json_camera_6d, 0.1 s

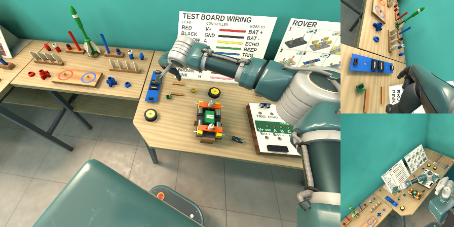R 7 -178 658, 27 28 92, -69 -61 39, 49, tips 15 3 124, 15 90 126, 7 44 74, -10 40 66, -21 39 60. Base. Head 28 58. Camera 1351, 0 -52 -85
{"arm": {"position": [0.007, -0.178, 0.658], "rotation": [-0.668, 0.744, -0.028, -0.694, -0.608, 0.385], "gripper": 0.049, "thumb": [0.015, 0.003, 0.124], "index": [0.015, 0.090, 0.126], "middle": [0.007, 0.044, 0.074], "ring": [-0.010, 0.040, 0.066], "little": [-0.021, 0.039, 0.060]}, "base": [0.000, 0.000, 0.000], "head": [0.496, 1.017]}

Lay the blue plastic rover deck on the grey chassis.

{"arm": {"position": [-0.039, -0.167, 0.677], "rotation": [-0.415, 0.909, -0.044, -0.886, -0.393, 0.245], "gripper": 0.049, "thumb": [0.015, 0.004, 0.124], "index": [0.015, 0.091, 0.125], "middle": [0.007, 0.044, 0.074], "ring": [-0.010, 0.040, 0.066], "little": [-0.021, 0.039, 0.059]}, "base": [0.000, 0.000, 0.000], "head": [0.496, 1.017]}
